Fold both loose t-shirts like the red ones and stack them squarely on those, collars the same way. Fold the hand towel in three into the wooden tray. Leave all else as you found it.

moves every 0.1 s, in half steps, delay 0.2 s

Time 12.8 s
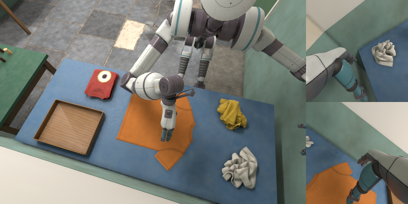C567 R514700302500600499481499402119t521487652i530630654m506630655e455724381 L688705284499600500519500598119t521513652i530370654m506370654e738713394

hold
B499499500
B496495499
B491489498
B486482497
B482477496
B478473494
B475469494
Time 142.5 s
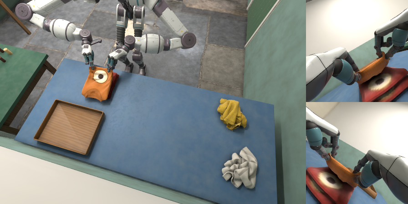C567 R379735423508564424513423437000t521548652i533567655m509556578e263697513 L416736416463563432531577555000t522453653i525431656m509444579e560733481

R503524520490500502500 L503524518490500502500
R502516512492500502500 L502514510492500502500
hold
L500500502
hold
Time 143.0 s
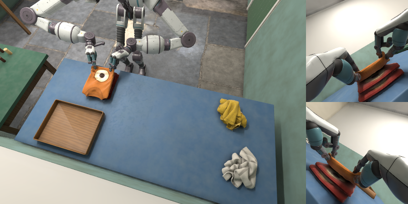C567 R380740427507557418514418445000t521548652i533567655m509556578e264702515 L416740420461556427529583548000t522453653i525431656m509444579e561736487

R500500502
hold
R500500502
R500498502
hold
R500500502
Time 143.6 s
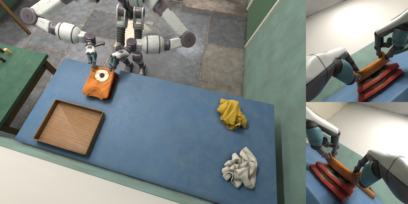C567 R380741427507557418514418444000t521548652i533567655m509556578e264702515 L416741420461556427529583548000t522453653i525431656m509444579e561736487

hold
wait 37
R500504502 L500504504498500500500
R502508506498498500500 L500508506
R502512508494498502500 L502512508496500502500
R502512508494500502500 L502512508494500502500
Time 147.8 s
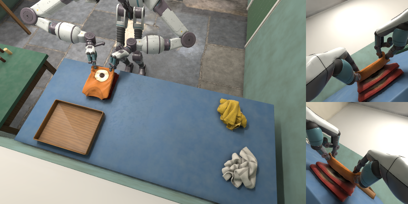C567 R380741428507557418514418444000t521548652i533567655m509556578e264703515 L416741420461555426529583547000t522453653i525431656m509444579e561737487

R502514508494500500500 L502514508494500502500
R502514508494500500500 L502514508494500500500
R502514508e504508496 L502514508494500500500
R502512506496500502500 L502510506
Rt502514495i495483492m500499503 L502506504t502481493i503520492m500501503
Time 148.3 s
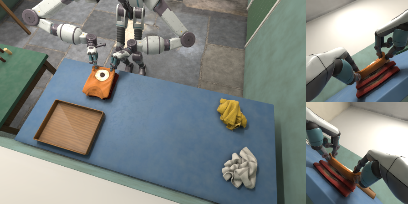C567 R381744430507552415515415449000t521548652i533567655m509556578e265706516 L417744422461552424529585543000t522453653i525431656m509444579e561739491

R500502502t501504499i493494497m500498509 Lt500494498i500507497m500502509
Rt501497501i494503500m500500510 Lt499502500i499498499m500501508
Rt504496502i497503500m500501509 Lt499504500i499498499m500502510
Rt505497501i498503500m500500507 Li500498499m500500507
Rt503497501i498503500 Lt500502500
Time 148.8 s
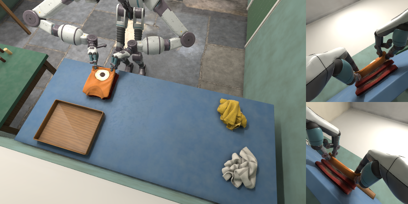C567 R381745430507551414516415450000t519545653i525571655m509554587e265707515 L417745423461551423528586542000t521454653i524429655m509446586e561739491

Rt502494500i498505499 Lt500505500i499496499
L500498500t500505500i499495500
R500500500t501494500i499504499
Rt500493501i499502500 Lt500505500
R500500500t500491501i500502501 Lt501507500i500497500
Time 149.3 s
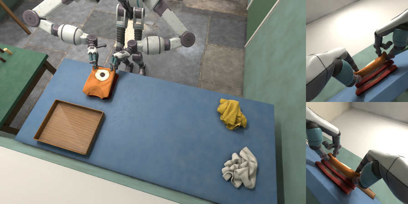C567 R381745430507551414516415450004t522542653i524577654m509554593e265707515 L417745423461551423529586542004t521460653i524424654m509446593e561739491

R500500500t500491501 L500500502
Rt500491501i500501500
R500502500t499491501i500501500 Lt500503500i500497500
R500502500t499488501i499504500 Li499496500
Lt499501500
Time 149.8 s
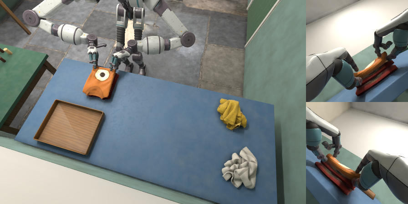C567 R381744431507551414516415450010t523536653i523579655m509554593e265707516 L417745423461551423529586542014t522467653i524420655m509446593e561739492

Rt498489501
R498504500 L502500500
R498506508 L506500506498500502500t500499500
R497508516498500500500 L508502514
R495508520 L509504518498500500500e512490510
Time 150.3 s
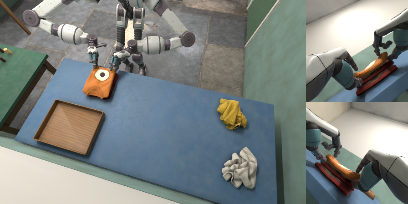C567 R381744431507551414516415450016t522532653i523583655m509554593e265707516 L417745424461550423528586542016t521468653i523417655m509446593e562739492

R495508520498500502500 L511504518498500500500e512488508
R495504520496500502500t500502500 L511504516496500500500
R497506522t501507500 L511506518
R495504522 L511504518498500500500
R497504520498500500500t501505500 L509504516498500502500
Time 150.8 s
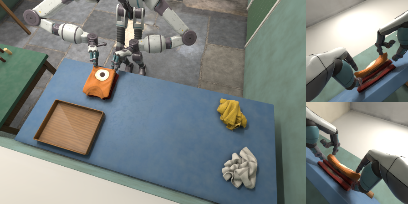C567 R380746436506549413516414452021t521528654i523583655m509554593e264708520 L420746428460548422528587540015t521467653i523417655m509446593e565737495

L506504510
R500500504 L502502504
hold
hold
hold
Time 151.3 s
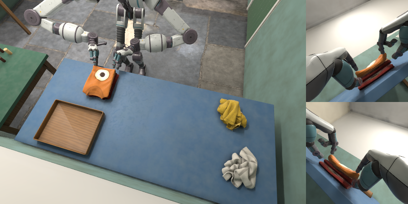C567 R380746439506548413516413453016t522532654i523583655m509554593e263708522 L422746431460547421527588539015t521467653i523417655m509446593e566737497

hold
R500502498
hold
R500500498
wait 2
R476500503e487478516 L522500493t500501500
R454498504i500501500 L544498487
R438494506 L561496482
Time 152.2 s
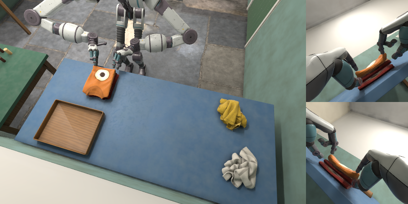C567 R380746439506549413516413453016t522532654i523583655m509554593e263707522 L422746431460547422527588539015t521467653i523417655m509446593e567736498

R436496508 L561496482t500501500i500499500
R438496504t500499500 L557496480
R444494498504498498500 L549494478504502500500t500501500i500498500e536434503
R451486482508496492500t500498500i500501500 L537488465510508500500e532428495
R453478466514492488500t500500499 L530480453516512501500t500501500e528424489
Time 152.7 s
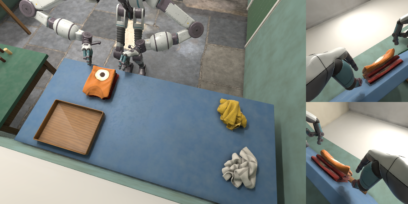C567 R364745440507549413516413453016t522532654i523584655m509554593e256697539 L436745426460547422527588539017t521468653i523416655m509446593e578719501

R454468448516490487500t500499500i500502500 L522470437520514503500e523428485
R452462436519490485500t500500499i500500499 L517464425522514503500t500502500i499499500
R454454428521490485500t500498500i500502500 L511458416522516503500
R458452427521488485500t500499500i500501500e493456516 L507454416522516503500
R468450431520488487500t500498500i499502500e496462504 L505452424524516501500i500499500
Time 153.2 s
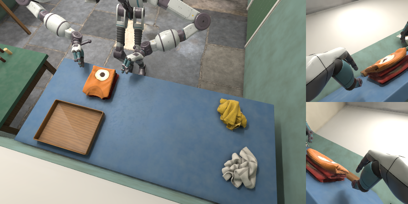C567 R353739429519558421511419443018t522531653i523585655m509554593e252684549 L442739412451558435531582549019t521470653i522414655m509446593e583703497

R476452441520490489500e498466496 L500454436522514499500
R485458457520492495500e498472496 L496458454520512495500
R491466470518492503500 L495464468516508491500
R497468478518492507500 L495466476514506486500e495462470
R497468480518494509500 L495470480513506484500e495464472
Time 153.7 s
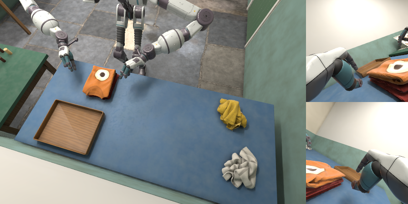C567 R347728415531569435510429430021t521529653i522587655m509554593e252676548 L441728396445569453538571559020t521471653i522413655m509446593e582693489

R497468480518494509500 L495470480514506486500e493460470
R497468480520492507500 L497468480514506486500e491460470
R499468480522492507500e503454476 L497468480515506484500e491462470
R499464480522492509500e505448472 L495464482517506483500e489466468
R499464480522492509500e509440468 L495464480517506483500e485470465
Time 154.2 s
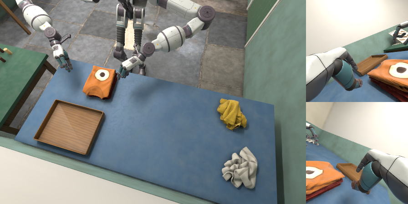C567 R346721410530581449520442421021t521529653i522587655m509554593e252666543 L440721392452580465550558565021t521471653i522413655m509446593e580683481

R497462480522492509500e511432466 L495464482519508483500
R497462480524492509500e513426466 L495464480519508483500
R499462480524492509500e517426463 L495462480519508483500
R499462480524492511500e519436461 L495462480517508483500
R499462480524490511500e517456461 L495460480517508483500
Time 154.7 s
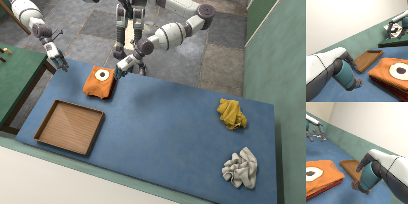C567 R345712406526591467529460413021t521529653i522587655m509554593e255650535 L440712387463591480561540568021t521471653i522413655m509446593e575676472

R499466482524490509500e515474460 L493466482517508483500
R499468482522492507500e511486464 L493468482517506483500
R501472484518494507500e509496466 L493472484512506486500
R500484490 L496482490508504492500
hold
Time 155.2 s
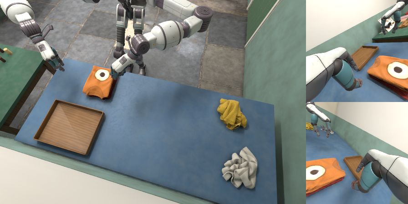C567 R345703402521597487538480410021t521529653i522587655m509554593e259643525 L438703384476597496570520568021t521471653i522413655m509446593e567670461

hold
hold
hold
hold
L500502498
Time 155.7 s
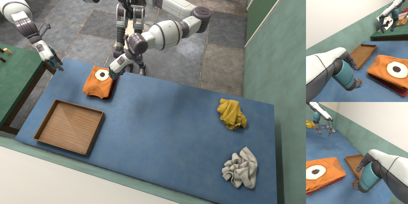C567 R345702402519598490539483410021t521529653i522587655m509554593e259643524 L438702383478597499572517568021t521471653i522413655m509446593e566670460

hold
hold
hold
B500501500
B500503500
B501505500
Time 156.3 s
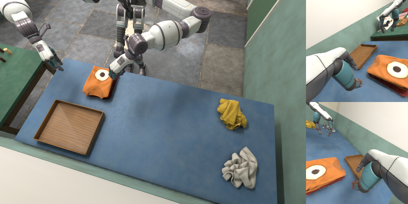C567 R345702402520598490539483410021t521529653i522587655m509554593e259643524 L438702383478597499572517568021t521471653i522413655m509446593e566670460

B501508499
B501511499
B501513499
B502515499
B502518499
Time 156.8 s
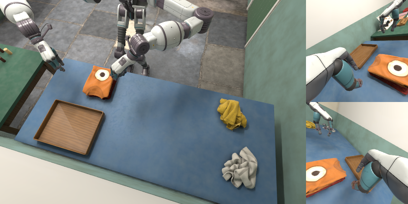C567 R348702401520598490539483410021t521529653i522587655m509554593e263643523 L442702381478598499572517567021t521471653i522413655m509446593e570670458

B502521499
B502523499
B503524498
B503526498
B503529498
